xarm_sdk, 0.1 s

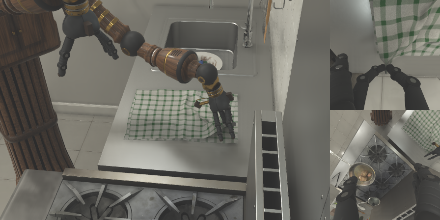R 666 29 583, 0 0 -100, 0 100 0, 126, tips 0 -75 145, 23 74 147, 0 74 147, -23 74 147. L 703 542 100, 29 26 -92, -66 76 0, 0, tips 0 12 146, 23 -89 140, 0 -4 148, -23 -86 141. Camera 1598 -367 1225, -63 43 -64, 59 80 -4
right.set_servo_cartesian([665.9, 28.7, 582.7, -180.0, -0.1, -180.0])
right.set_gripper_position(850)
right.move_thumb(0.0, -75.3, 145.1)
right.move_index(23.0, 73.6, 146.7)
right.move_middle(0.0, 73.6, 146.7)
right.move_ring(-23.0, 73.6, 146.7)
left.set_servo_cartesian([702.8, 541.6, 100.1, 179.7, 22.8, -139.1])
left.set_gripper_position(0)
left.move_thumb(0.0, 12.0, 145.6)
left.move_index(23.0, -88.7, 140.3)
left.move_middle(0.0, -4.5, 147.5)
left.move_ring(-23.0, -85.5, 141.1)

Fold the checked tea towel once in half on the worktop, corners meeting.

right.set_servo_cartesian([665.8, 28.8, 582.7, -180.0, 0.0, -179.9])
left.set_servo_cartesian([709.6, 532.3, 107.5, 179.7, 22.8, -139.1])
left.move_thumb(0.0, -1.3, 139.8)
left.move_index(23.0, -89.7, 139.7)
left.move_middle(0.0, 14.8, 137.8)
left.move_ring(-23.0, -78.5, 145.1)
